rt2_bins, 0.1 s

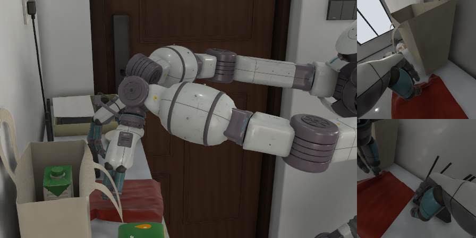R 977 61 1040, -3 14 -99, 99 14 -1, 30, tips 21 33 153, 30 83 154, 6 83 155. L 998 274 1032, 20 -13 -97, -16 -98 10, 16, tips 22 -41 153, 30 -78 154, 6 -76 154. Camera 1044 1404 1679, -18 -91 -37, -98 19 1

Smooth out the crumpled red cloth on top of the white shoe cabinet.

0 126 125 128 130 128 128 191 128 128 128 128 128 128 128 128 128 130 127 125 134 138 129 239 128 129 128 128 128 128 128 128 128
